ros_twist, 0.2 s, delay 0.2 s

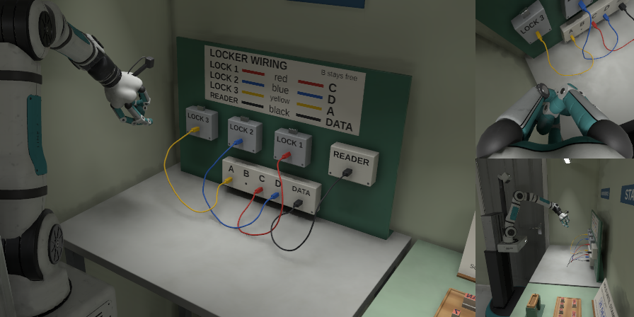R 644 226 294, 63 -16 -76, -78 -7 -62, 33, tips 0 20 121, -21 6 84, 16 21 147, -15 22 147, 11 14 100. Base. Camera -394 -711 788, 77 48 -41, 53 -85 1

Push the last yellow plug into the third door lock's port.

twist: {linear: {x: -0.060, y: 0.007, z: 0.022}, angular: {x: 0.00, y: 0.00, z: 0.00}}
gripper: {position: 0.018}
thumb: {thumb_x: 0.000, thumb_y: -0.251, thumb_z: 0.200}
index: {index_x: 0.189, index_y: -0.063, index_z: 0.269}
middle: {middle_x: -0.015, middle_y: -0.016, middle_z: 0.000}
ring: {ring_x: 0.014, ring_y: -0.020, ring_z: 0.000}
little: {little_x: -0.165, little_y: -0.057, little_z: 0.240}
cmd_vel: {linear: {x: 0.000, y: 0.000}, angular: {z: 0.00}}
